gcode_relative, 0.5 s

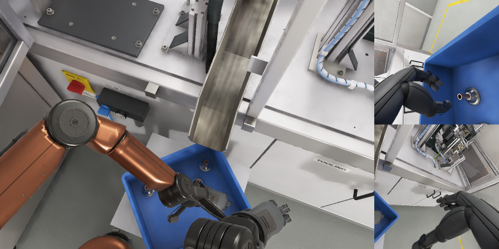R 555 50 1068, 0 0 -100, 100 0 0, 81, tips 13 -10 103, 18 89 104, 3 90 105, -11 90 102. L 557 140 736, 22 21 -95, -71 70 -1, 31, tips 13 -17 104, 20 -61 105, 6 -61 105, -8 -34 55. Camera 407 60 1650, 18 35 -92, 91 -41 2

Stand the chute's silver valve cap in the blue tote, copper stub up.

T2 G91 G1 X-9.4 Y-9.1 Z87.4 A0.0 B0.0 C0.0 S31.1
